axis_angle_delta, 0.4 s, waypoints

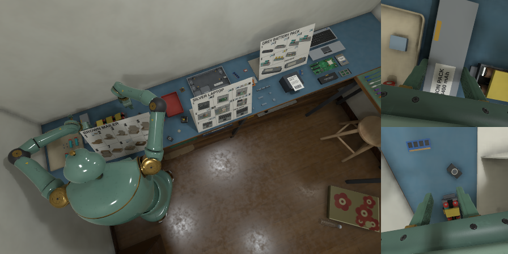R 559 -201 146, -1 0 -100, -100 -1 1, 44. L 563 176 18, 30 1 -96, 1 -100 -1, 59. Base. Camera -104 -420 1354, 29 -8 -95, -35 -94 -2

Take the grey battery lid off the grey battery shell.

right position: -0.1 0.0 0.0; rotation: 0.85 -0.52 -0.10 0.5
left position: 0.0 0.0 -0.4; rotation: -0.51 0.55 -0.67 1.0; gripper: 4.9
base: 0.0 0.0 0.0
